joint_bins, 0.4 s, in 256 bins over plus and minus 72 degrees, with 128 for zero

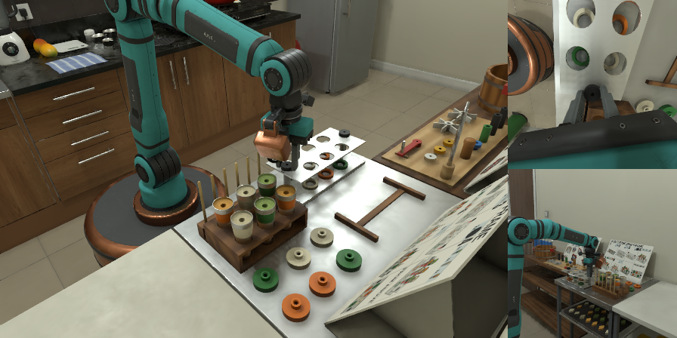R joints 10 3 104 0 73 75, 666 -109 91, 0 0 -100, 100 8 0, 29. Camera 997 -751 570, -46 69 -56, 85 52 -5

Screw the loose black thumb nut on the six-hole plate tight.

128 128 128 128 128 128 97
